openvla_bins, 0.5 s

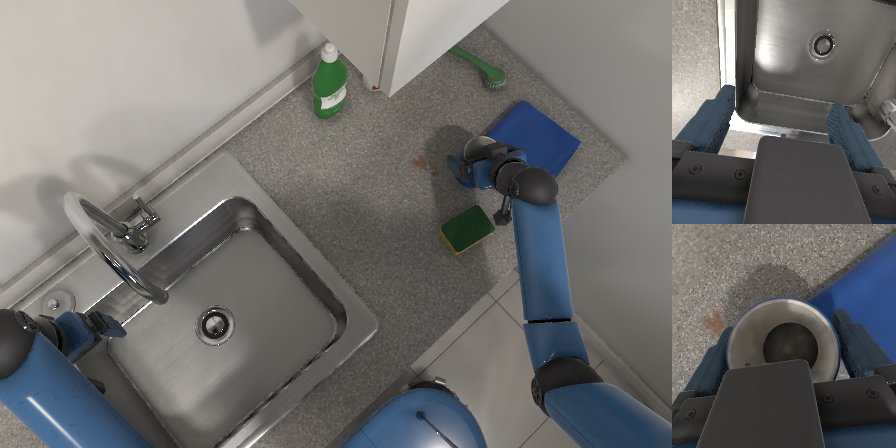R 285 -139 1095, -19 -37 91, 96 -28 9, 94. L -371 191 800, -1 27 96, 75 -64 19, 94. Camera 1978, 1 -27 -96

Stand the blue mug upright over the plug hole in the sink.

128 129 128 129 128 128 141 128 128 128 128 128 128 255
